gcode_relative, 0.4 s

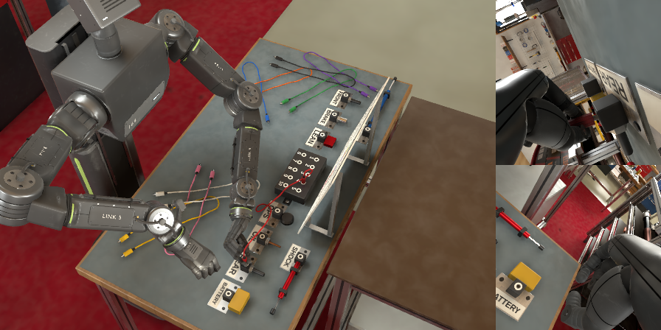R 490 -315 197, 0 0 -100, 100 0 0, 5, tips 15 26 91, 15 52 92, 5 37 62, -8 34 56, -18 32 50. L 530 -181 47, 82 -46 -36, 47 88 -4, 0, tips 10 -34 104, 14 -44 106, 6 -38 53, -9 -36 47, -18 -35 43. Base. Camera 908 -805 1381, -31 54 -78, 88 46 -3

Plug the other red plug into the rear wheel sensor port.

T1 G91 G1 X0.0 Y0.0 Z0.0 A0.0 B0.0 C0.0 S5.0
T2 G91 G1 X1.5 Y-0.9 Z4.2
T2 M100 (thumb) 1.1 0.0 -1.0
